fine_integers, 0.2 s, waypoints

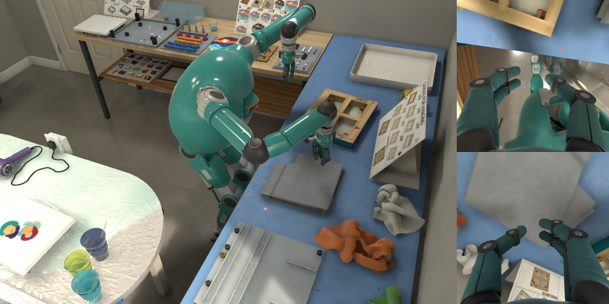R 520 -230 931, 0 -1 -100, -56 83 -1, 20, tips 0 -19 146, 12 18 147, -12 18 147. L 293 137 1052, 0 1 -100, -1 -100 -1, 40, tips 0 29 146, 12 -28 147, -12 -28 147. Base. Camera 627 -1414 2027, -29 68 -67, 94 34 -7
51997,-23046,93076,9227,-29992,112,1963,0,-1901,14593,1151,1775,14691,-1152,1769,14670,29337,13739,105221,-31359,112,-70,3985,0,2907,14568,1152,-2788,14661,-1151,-2787,14661,0,0,0

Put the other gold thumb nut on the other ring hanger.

51648,-28163,93541,9575,-29847,47,1966,0,-1955,14581,1151,1816,14681,-1152,1801,14661,29339,13747,105217,-31349,111,-71,4037,0,2904,14573,1151,-2759,14700,-1152,-2759,14700,-4,-10,-1
